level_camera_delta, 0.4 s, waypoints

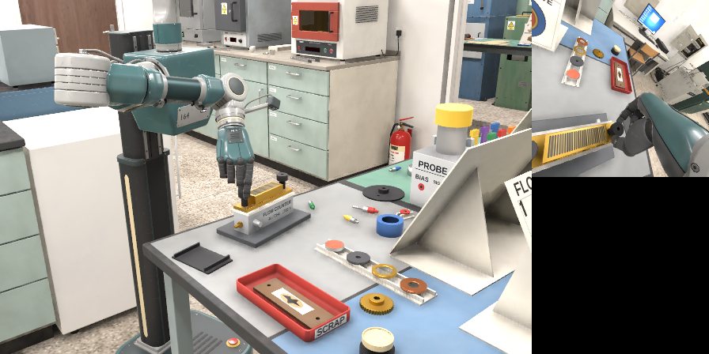R -56 412 1051, 1 100 0, 19 0 -98, 12, tips 12 26 124, 16 63 125, 7 45 63, -10 42 56, -22 42 51. Base. Camera 524, -1 34 94, 100 2 0

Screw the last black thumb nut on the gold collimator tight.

R500500500500500500508t502493500i500508500m500499502r500500501l500499502 B500500500
